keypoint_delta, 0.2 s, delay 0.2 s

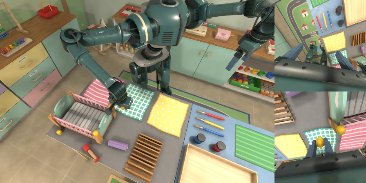R -53 678 388, 6 98 19, -94 -1 35, 25. L 465 416 474, 0 100 0, -84 0 -55, 110. Base. Camera 846, 3 81 59, 100 -4 0

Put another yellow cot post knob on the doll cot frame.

R417476529476499510522499492 L500500500 B500500500
